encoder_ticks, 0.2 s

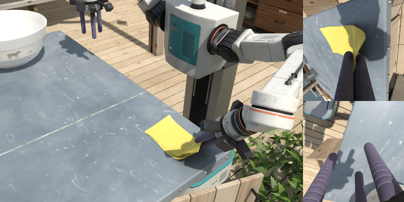R joints 154 30 50 100 -6 -104 102, 517 -128 133, 0 0 -100, 38 93 0, 58. L joints 147 60 24 61 18 -123 33, 580 528 67, 1 -62 -79, -2 79 -62, 8. Torso joints 609. Camera 1073 883 613, -53 -61 -58, -77 64 3
3802,2392,2618,3182,1977,864,3214,58,3721,2729,2320,2743,2252,652,2426,8,609

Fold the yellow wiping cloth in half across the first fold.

3802,2392,2618,3183,1975,866,3213,58,3782,2701,2303,2804,2148,696,2449,0,610
